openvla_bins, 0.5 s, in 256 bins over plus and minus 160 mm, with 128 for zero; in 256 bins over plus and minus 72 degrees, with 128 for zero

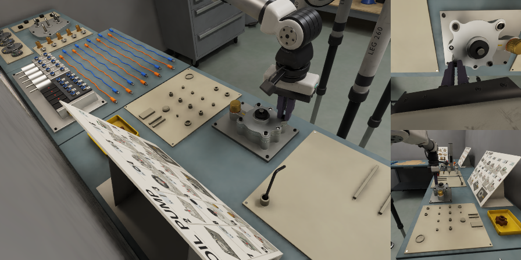R 229 -41 650, 13 69 71, -81 -34 47, 8. Base. Camera 527, -13 -69 -71

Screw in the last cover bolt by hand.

128 127 129 141 199 200 13 128 128 128
